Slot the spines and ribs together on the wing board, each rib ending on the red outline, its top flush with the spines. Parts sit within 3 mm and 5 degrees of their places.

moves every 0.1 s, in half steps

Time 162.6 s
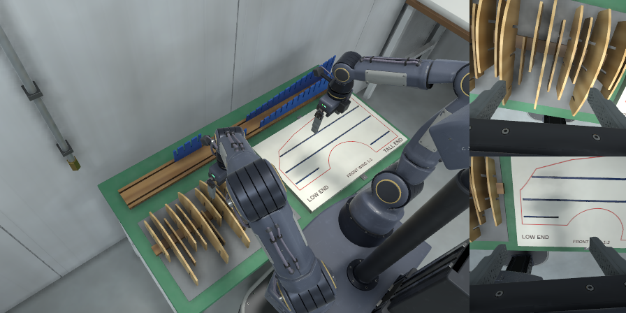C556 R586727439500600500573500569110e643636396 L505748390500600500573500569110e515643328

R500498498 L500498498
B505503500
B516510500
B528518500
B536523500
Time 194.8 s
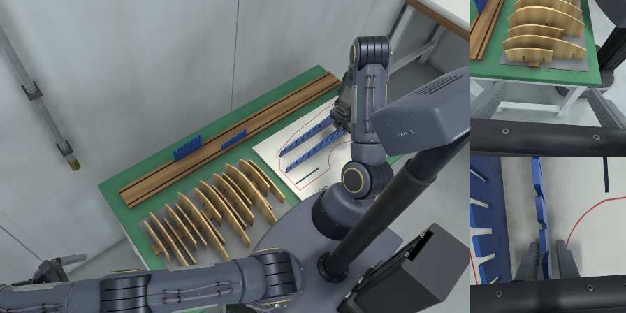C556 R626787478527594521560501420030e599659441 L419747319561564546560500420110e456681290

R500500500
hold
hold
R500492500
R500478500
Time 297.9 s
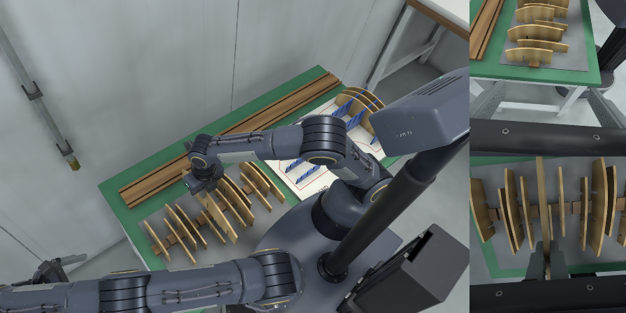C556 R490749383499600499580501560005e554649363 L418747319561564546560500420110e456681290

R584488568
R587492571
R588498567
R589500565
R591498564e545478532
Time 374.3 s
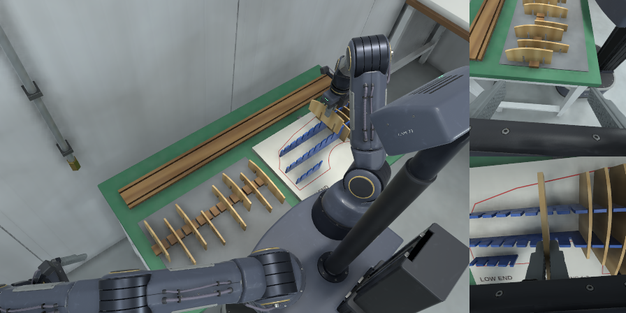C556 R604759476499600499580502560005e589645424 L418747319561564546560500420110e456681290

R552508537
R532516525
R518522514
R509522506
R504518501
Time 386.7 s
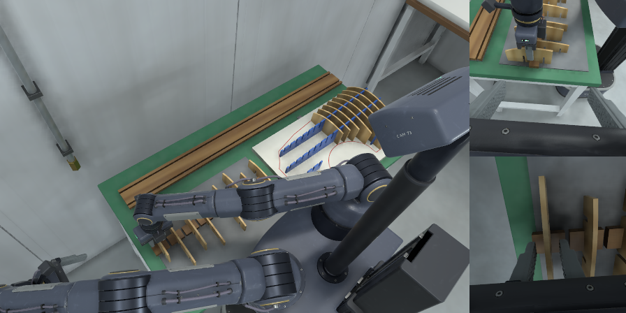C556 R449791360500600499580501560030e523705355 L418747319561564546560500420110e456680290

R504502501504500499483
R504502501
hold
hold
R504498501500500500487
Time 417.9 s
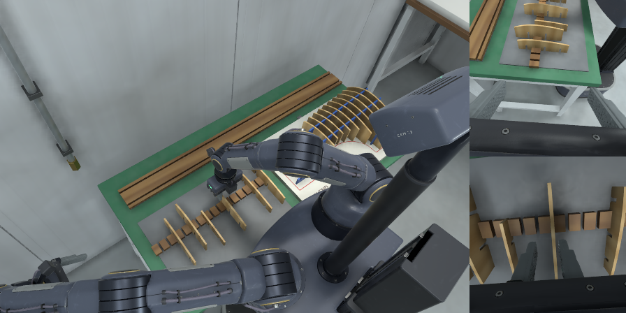C556 R502778394500600500580500560028e542660360 L418747319561564546560500420110e456681290

R420502434e481542451
R420504434e481548455
R424506435e481548465
R430506443e481544476
R444514454500500502505e479542483
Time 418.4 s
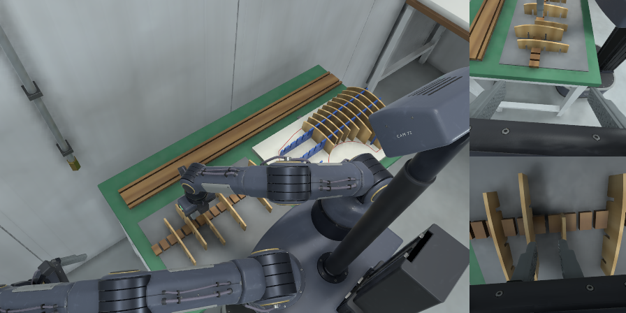C556 R481779378500600500580500560028e537672349 L418747319561564546560500420110e456681290

R464532466e478542489
R484548480e478540496
R496552491e482536500
R501548494500500500505e485532503
R502536498500500500497e487526501
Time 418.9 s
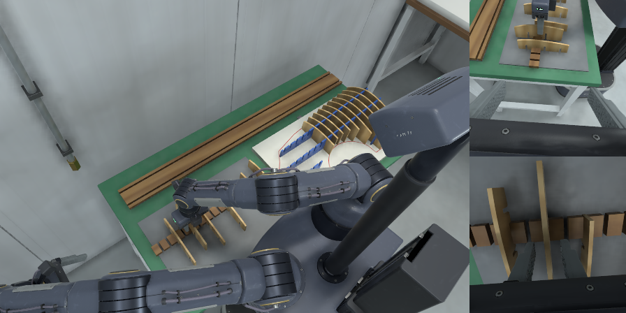C556 R477792373500600500580500560033e532682348 L418747319561564546560500420110e456681291

R502522500e491518502
R502508500e496508501
R504502501500500502507e498504502
Re498502500
hold
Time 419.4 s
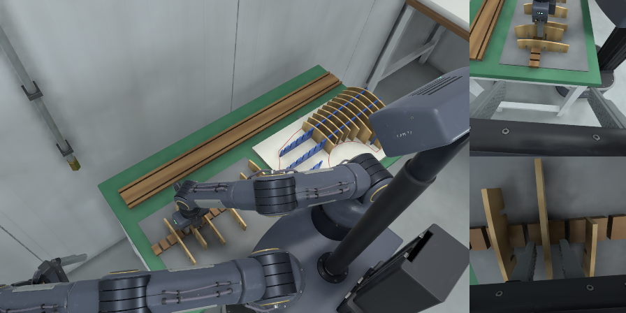C556 R477794374499600500580500560030e531684348 L418747319561564546560500420110e456680290

hold
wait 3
R497498504500500500495
R495498505498500500483
R497500505
hold
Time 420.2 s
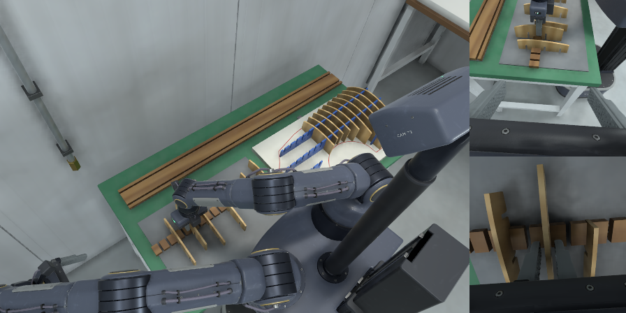C556 R476794374500600499580501560013e531685349 L418747319561564546560500420110e456680290

hold
R504498499500500500487
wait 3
R502498500
hold
hold
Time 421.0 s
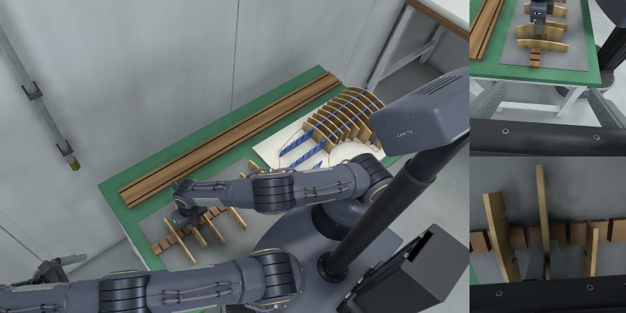C556 R476794374500600499580501560005e531685349 L418747319561564546560500420110e456680290

R500488500
R500476500
R500460500
R500450502
R503440505
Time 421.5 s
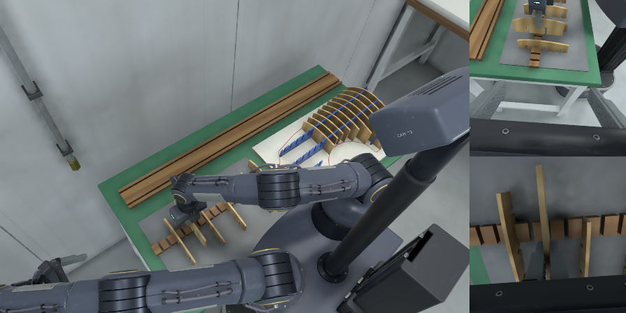C556 R475785375500600499580501560005e533680349 L418747319561564546560500420110e456680290

R512436509
R532436521e529454498
R552444535
R568456549
R576466557
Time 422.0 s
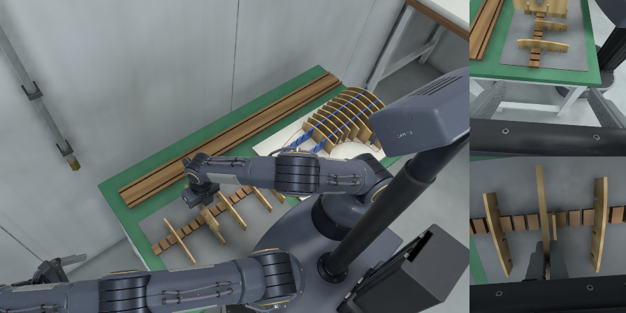C556 R487771383499600499580501560005e541666351 L418747319561564546560500420110e456681291

R580472559
R581474562e529456526
R579480561
R579484561
R583490564
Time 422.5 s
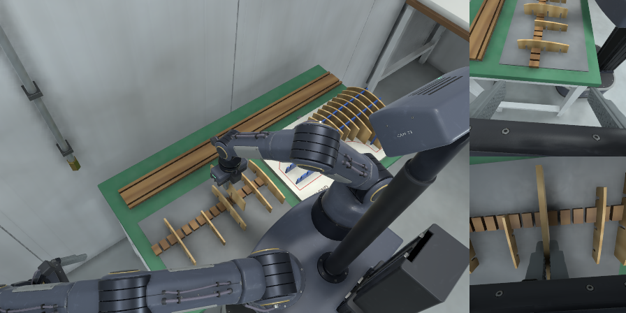C556 R508766400499600499580501560005e549653360 L418747319561564546560500420110e456681290

R583492564
R585492564e522474541
R583492562
R584494558
R582498558
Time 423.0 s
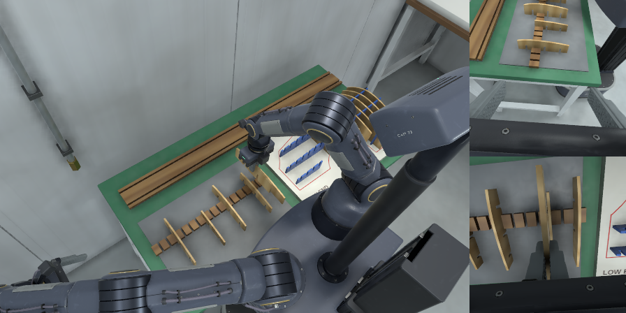C556 R529764415500600499580501560005e557645374 L418747319561564546560500420110e456681290

R585500562
R587500565
R585500564e525490556
R587500565e525492556
R589496561e531492555
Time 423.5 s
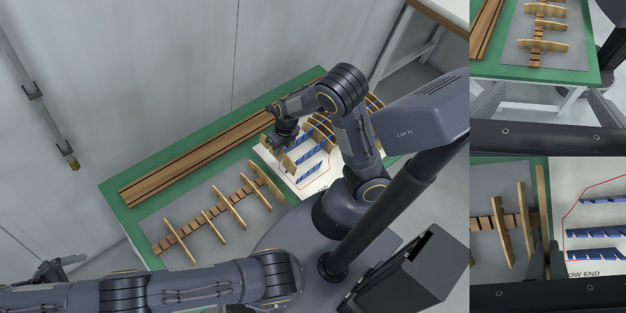C556 R554764434500600499580501560005e565641391 L418747319561564546560500420110e456681290

R591494562
R586498561
R584502560
R581502562
R581500564
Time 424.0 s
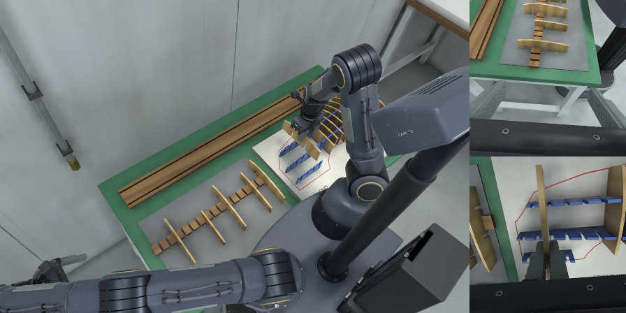C556 R576764451500600499580501560005e576640406 L418747319561564546560500420110e456681290

R575500560e527510548
R568502555e520512543
R560506547e518514541
R550510537e517514536
R532516523e508514530
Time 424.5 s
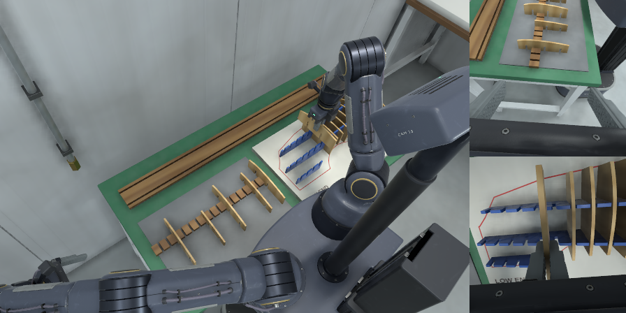C556 R592766463500600499580501560005e583643418 L419747319561564546560500420110e456681290

R520522512
R511522506
R506518501
R504510501
R502502498
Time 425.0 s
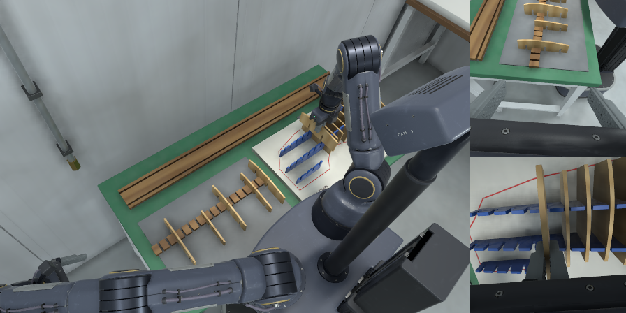C556 R594771464500600499580501560005e583646424 L419747319561564546560500420110e456681290

hold
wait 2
R504500501
R506504499
R507506497
R504508499
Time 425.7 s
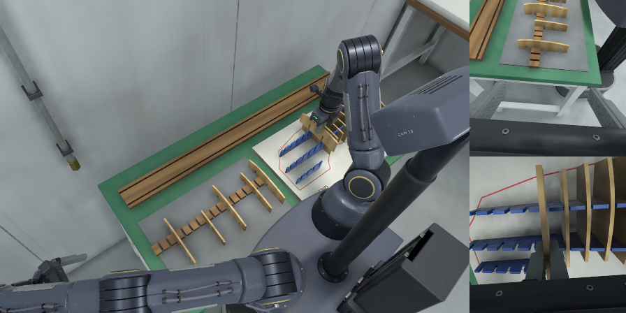C556 R595772464500600499580501560005e584647424 L419747319561564546560500420110e456681290

R502508498
R502508498
R502510498502498500500
R502510498
R502510498500500500500
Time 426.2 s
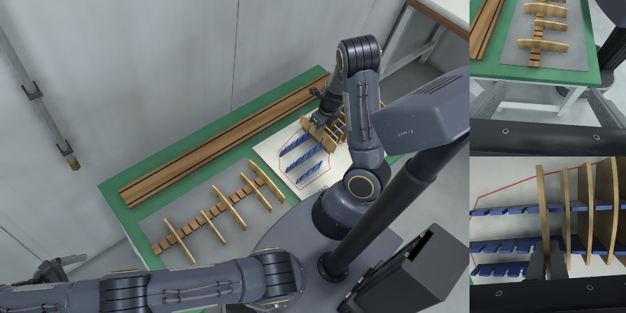C556 R595774464500600500579500561005e584648426 L419747319561564546560500420110e456681290

R500510498
R500510498
R502510498
R502510500
R502510502
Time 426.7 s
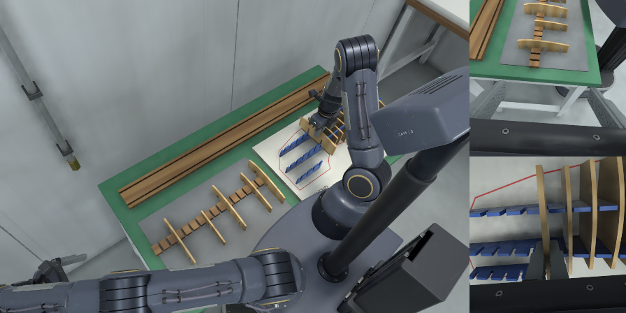C556 R595777464500600500580500560005e583650428 L419747319561564546560500420110e456681290

R502510500
R502510498
R502508498
R502508500
R502508500
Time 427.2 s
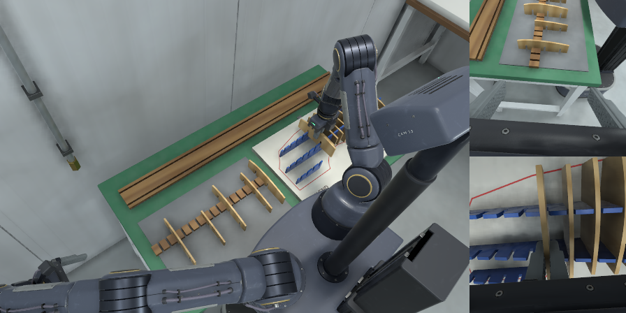C556 R595780464500600500580500561005e583651431 L419747319561564546560500420110e456681290

R502506500
R502502500
R502500500
R502500500
hold
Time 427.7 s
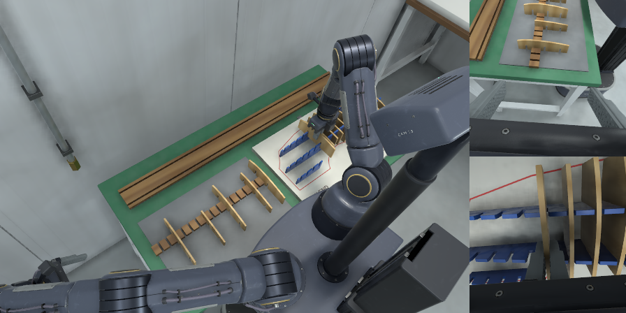C556 R595781464500600500580500560005e583652431 L419747319561564546560500420110e456681290

hold
hold
R502502498
R502504498
R504508499
R504510501
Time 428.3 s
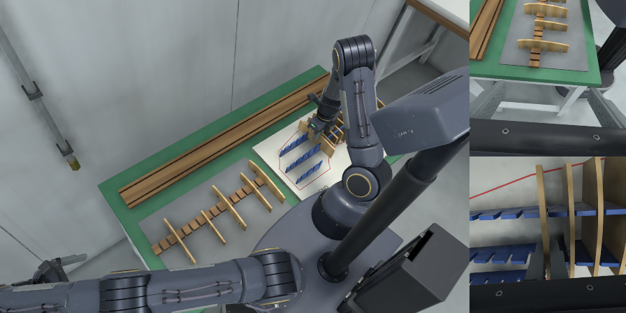C556 R595782464500600500580500561005e584653432 L419747319561564546560500420110e456681290

R504510503
R504510501
R504508501
R502508500
R502508500
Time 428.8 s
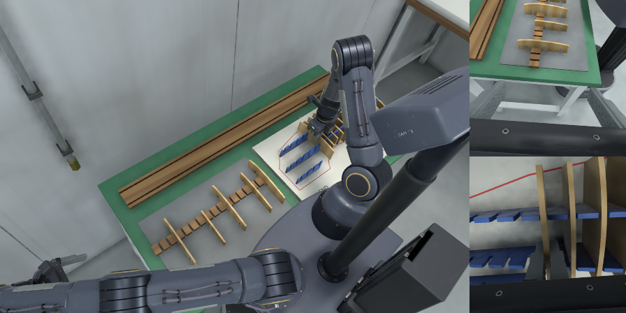C556 R595785464500600499580500560005e584655434 L418747319561564546560500420110e456681290

R500510500
R500510500
R502510498
R502508500
R502508500
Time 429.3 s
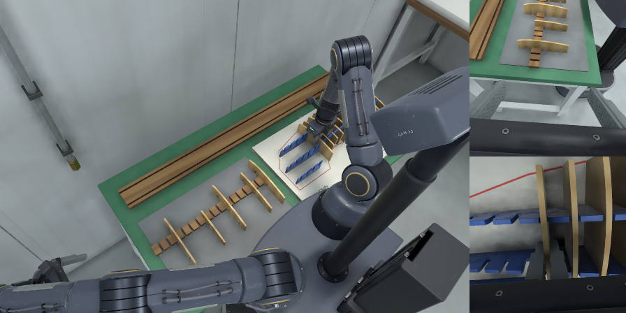C556 R595788464500600499580500560005e584656437 L419747319561564546560500420110e456681290

R500508498
R500508498
R502506498
hold
R502502500
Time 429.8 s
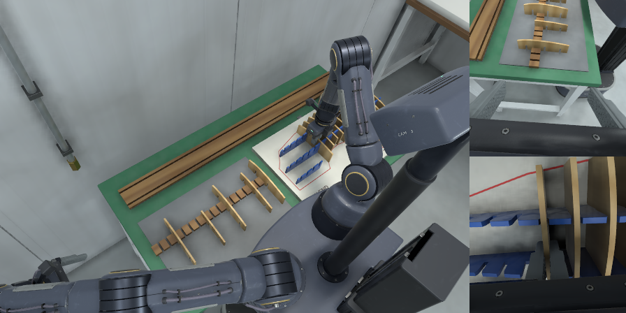C556 R595789464500600500580500561005e584658438 L419747319561564546560500420110e456681290

R502504500
R502504498
R502504498
hold
R502504500
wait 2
R502500500
hold
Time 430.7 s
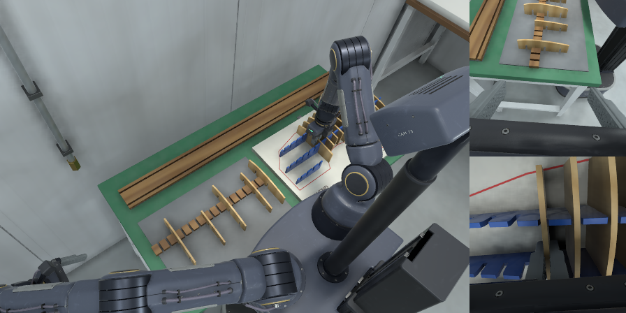C556 R595790464500600499580500560005e584658438 L418747319561564546560500420110e456681290

hold
hold
R502500500500500500514
R502500500500500500511
hold
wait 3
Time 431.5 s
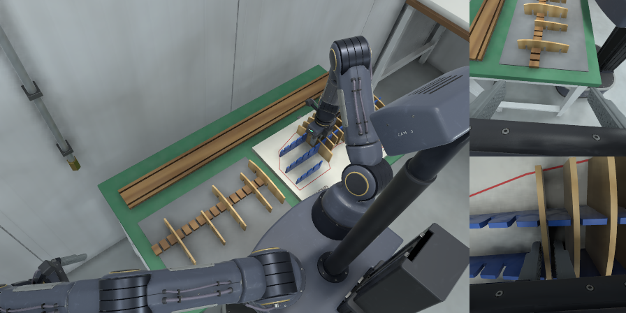C556 R595790464500600499580500560016e584658438 L419747319561564546560500420110e456681290

R502496498
R502488498
R500474498
R500456498
R491448494500500500504
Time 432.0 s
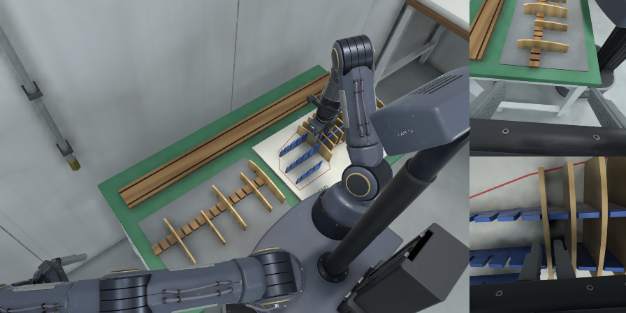C556 R595783464500600500580500560016e584654434 L419747319561564546560500420110e456681290

R473452480498500498500
R454468464495500497500
R437490450491500494500
R422504443489502492500
R413508437489500492500e416512454
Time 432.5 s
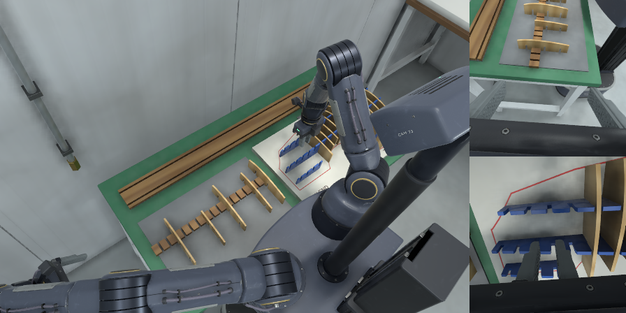C556 R578778452505600493580500560020e571650422 L418747319561564546560500420110e456681290

R413508435489500494505e423514449
R416506434491500494500e432514445
R418504434491500494500e438514442
R416502434489500494500e444516444
R418504434489500494505e448518446
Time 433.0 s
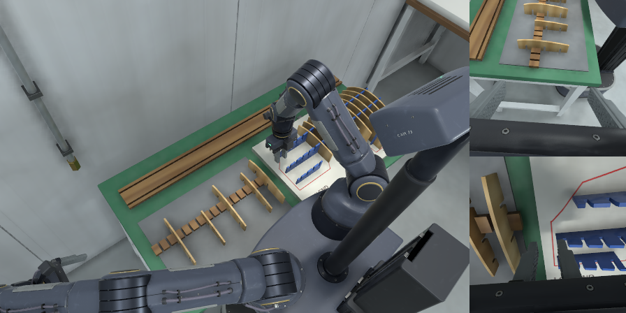C556 R554780434512598484580500560030e553654407 L418747319561564546560500420110e456681290

R423506437489500494500e455520452
R434516445491500496500e458526465
R456534464
R479548483498500500500
R495550495
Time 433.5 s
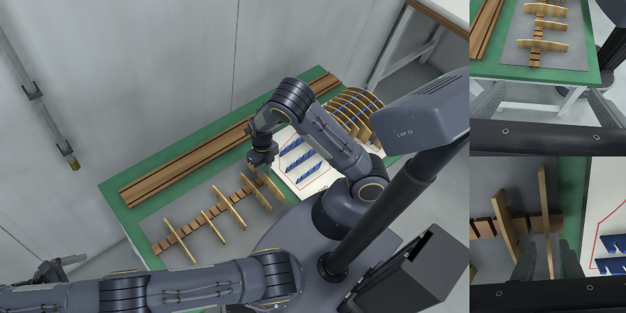C556 R541788424516596479580500560030e542661400 L418747319561564546560500420110e456681290

R500542500
R504534503
R504524501
R504510501
R502502500
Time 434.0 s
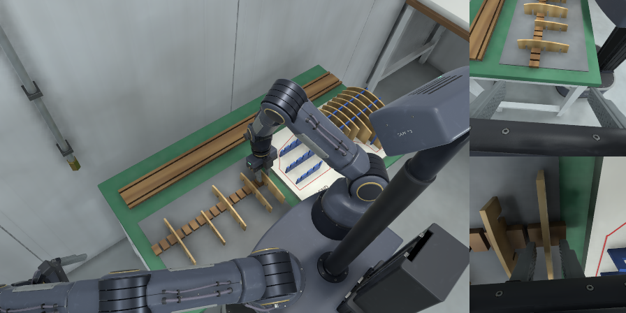C556 R542795424515597479580500560030e539667404 L418747319561564546560500420110e456681290

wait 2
R504500499500500500495
R505500497500502500483
R505500497
R504500499500500502500
hold
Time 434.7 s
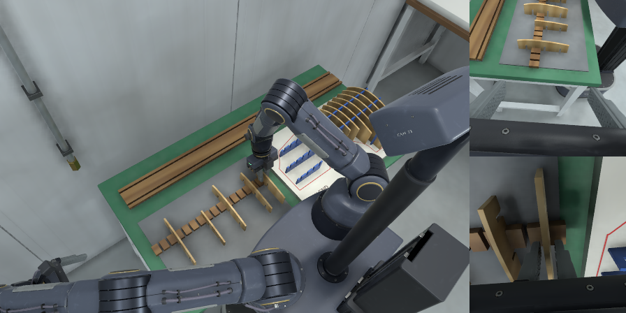C556 R542795424515597479580501560013e539667405 L418747319561564546560500420110e456681290

hold
hold
R502498500500500500487
hold
hold
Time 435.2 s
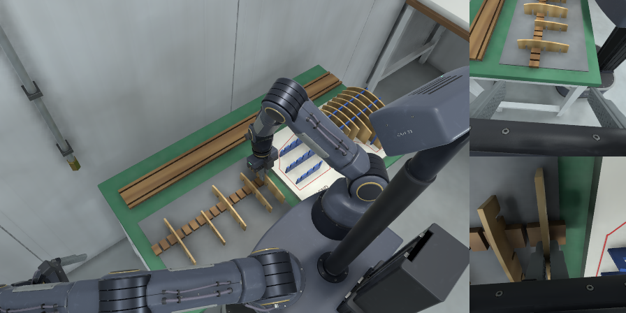C556 R542795424515597479580501560005e539667405 L418747319561564546560500420110e456681290

hold
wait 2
R502488498
R504476499
R504464501
R505454503
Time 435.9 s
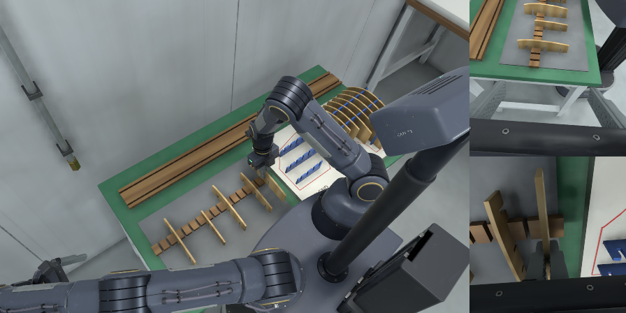C556 R542789424515597479580501560005e541663403 L418747319561564546560500420110e456681290

R512444509e521466476
R521440515
R541440529
R557440542
R567446551500500498500
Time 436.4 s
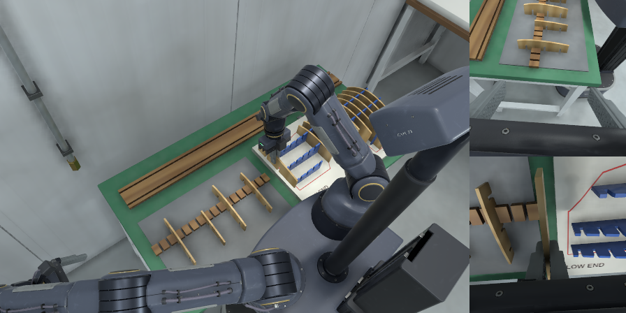C556 R552773432514597479580501560005e551653401 L418747319561564546560500420110e456681290

R569456551
R571468551e532486525
R574478556e530492533
R578486557e530498541
R580490557e530502545
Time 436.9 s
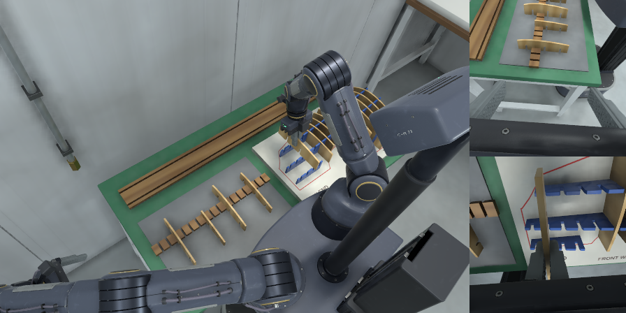C556 R572767446515597479580500560005e562648409 L418747319561564546560500420110e456681290

R577494553e528504544
R572500548e524508542
R559506541
R544508534
R528514524
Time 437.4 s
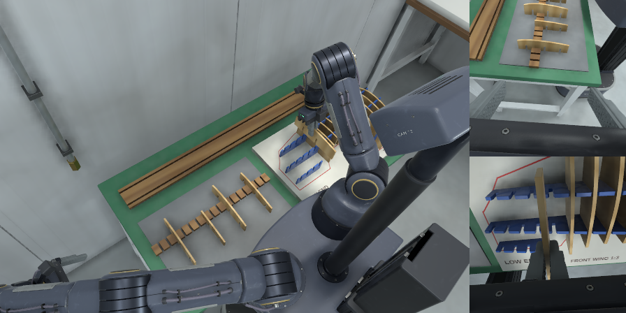C556 R587768458515597479580500560005e568651420 L418747319561564546560500420110e456681290

R516520511
R505522503
R502518500
R502510500
hold
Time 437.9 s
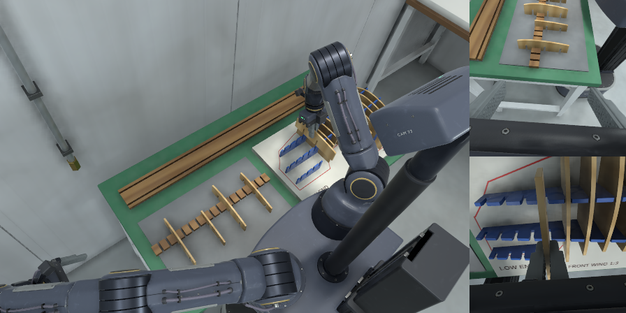C556 R588772459516597479580500560005e568654424 L418747319561564546560500420110e456681290

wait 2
R502504500
R502506500500498502500
R502508502
R502510500
R502510500
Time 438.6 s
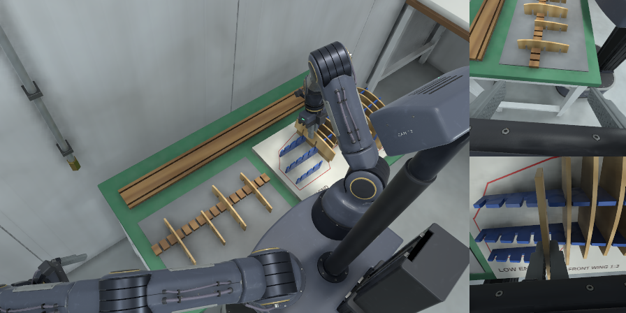C556 R588774459515597479580501560005e568655426 L418747319561564546560500420110e456681290

R502510500
R502510500
R502510498
R502510498
R502510498
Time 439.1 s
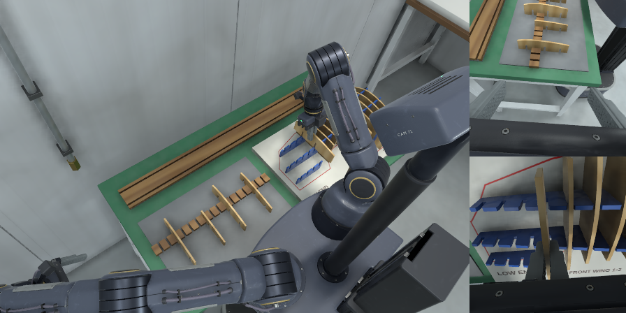C556 R588777459515597479580501560005e567657428 L418747319561564546560500420110e456681290

R502510500
R502510500
R504510501
R504508499
R502508498
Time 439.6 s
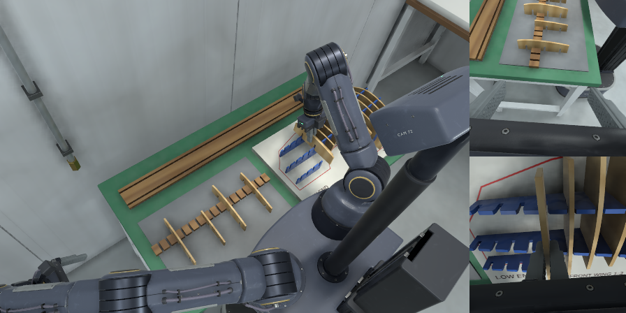C556 R588780459515597479580501561005e567658429 L418747319561564546560500420110e456681290

R502510498
R502510498
R502510498
R502508498
R502504500
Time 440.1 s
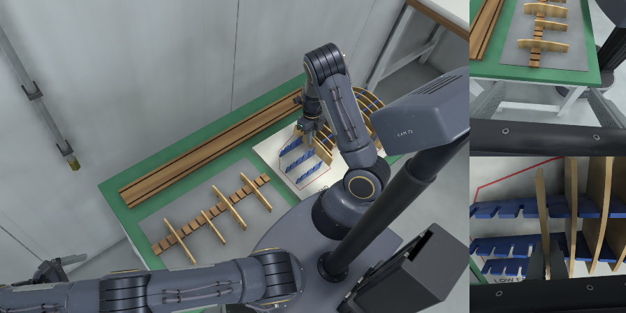C556 R588783459515597479580501560005e566660431 L418747319561564546560500420110e456681290

R502502500
hold
hold
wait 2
R504500501
R504502501498502500500
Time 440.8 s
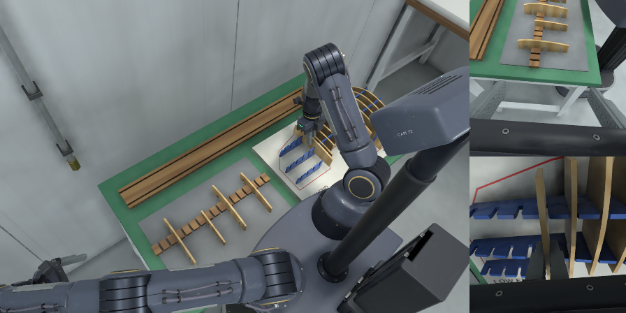C556 R589783459515597479580501560005e566660431 L418747319561564546560500420110e456681290

R502506500
R502508500500500500500
R502508500
R502508500
R502508500
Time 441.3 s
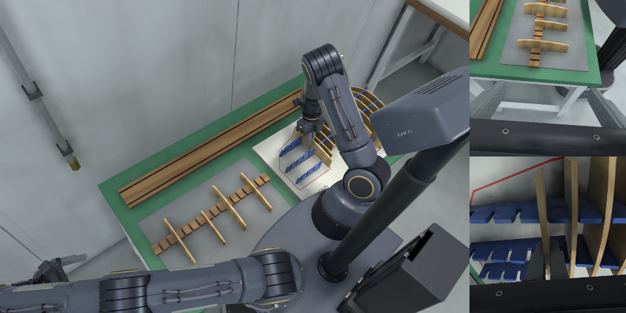C556 R589785459515596478580501560005e566662433 L418747319561564546560500420110e456681290

R502510500
R504510501
R504510501e491510504
R502510500
R502510500
